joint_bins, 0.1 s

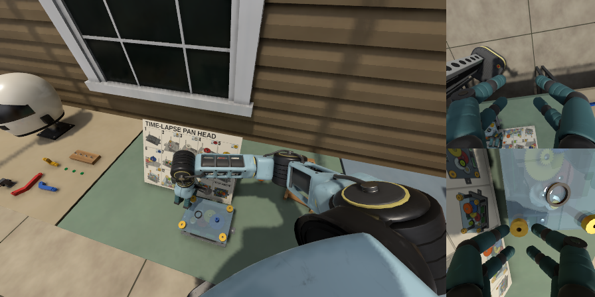R joints 43 27 -66 102 -132 90 111, 428 -58 85, 8 8 -99, -67 74 0, 29, tips 17 -23 131, 19 23 130, -19 16 130, -19 -17 130. L joints 96 120 -68 126 -76 113 44, 237 473 371, 0 0 -100, 82 57 0, 40, tips 19 28 131, 19 -28 131, -19 -28 131, -19 27 131. Torso joints 798. Base. Head -30 48. Camera 121 -38 676, 58 -34 -74, -50 -87 0

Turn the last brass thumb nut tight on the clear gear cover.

133 129 123 126 137 125 87 68 128 129 128 128 128 128 128 128 128 128 127 128 128 128 128 128 128 128 128 92 128 128 128 128 128 128 128 128 128 128 128 128 128 128 128 128 128 128
